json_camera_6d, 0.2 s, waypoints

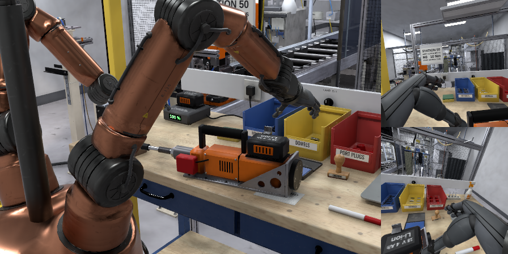R 270 -39 1187, -10 54 83, 97 -15 21, 81, tips 13 -10 103, 18 89 104, 3 90 105, -11 90 102. L -59 -89 1355, 83 48 27, -14 66 -74, 81, tips 13 10 103, 18 -89 104, 3 -89 105, -11 -90 102. Camera 619, -4 -94 -33
{"right": {"position": [0.270, -0.039, 1.187], "rotation": [-0.238, -0.826, 0.510, 0.967, -0.149, 0.209], "gripper": 0.081, "thumb": [0.013, -0.010, 0.103], "index": [0.018, 0.089, 0.104], "middle": [0.003, 0.090, 0.105], "ring": [-0.011, 0.090, 0.102]}, "left": {"position": [-0.059, -0.089, 1.355], "rotation": [0.534, -0.581, -0.614, -0.136, 0.657, -0.741], "gripper": 0.081, "thumb": [0.013, 0.010, 0.103], "index": [0.018, -0.089, 0.104], "middle": [0.003, -0.089, 0.105], "ring": [-0.011, -0.090, 0.102]}}

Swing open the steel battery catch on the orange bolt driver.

{"right": {"position": [0.272, -0.058, 1.236], "rotation": [-0.330, -0.786, 0.523, 0.938, -0.208, 0.279], "gripper": 0.081, "thumb": [0.013, -0.010, 0.103], "index": [0.018, 0.089, 0.104], "middle": [0.003, 0.090, 0.105], "ring": [-0.011, 0.090, 0.102]}, "left": {"position": [-0.023, -0.077, 1.343], "rotation": [0.520, -0.453, -0.724, -0.202, 0.758, -0.620], "gripper": 0.081, "thumb": [0.013, 0.010, 0.103], "index": [0.018, -0.089, 0.104], "middle": [0.003, -0.089, 0.105], "ring": [-0.011, -0.090, 0.102]}}
